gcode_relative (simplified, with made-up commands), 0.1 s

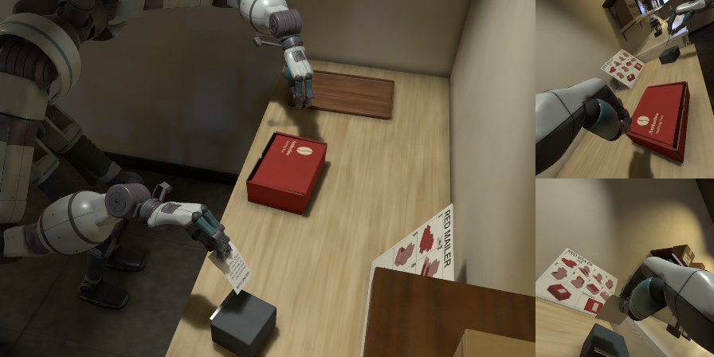R 694 -534 1004, 76 -23 -61, 58 -20 79, 0, tips 22 51 152, 30 66 154, 6 70 153. L 763 94 995, 16 -22 -96, -57 77 -27, 0, tips 21 -53 152, 30 -64 154, 7 -61 153. Base. Camera 969 -1324 1979, -15 72 -67, 97 23 2

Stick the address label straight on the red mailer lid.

T1 G91 G1 X1.5 Y24.0 Z-0.1 A0.8 B-0.6 C0.9 S0.4
T2 G91 G1 X2.9 Y-3.7 Z-1.0 A-0.1 B0.1 C-1.5 S0.0
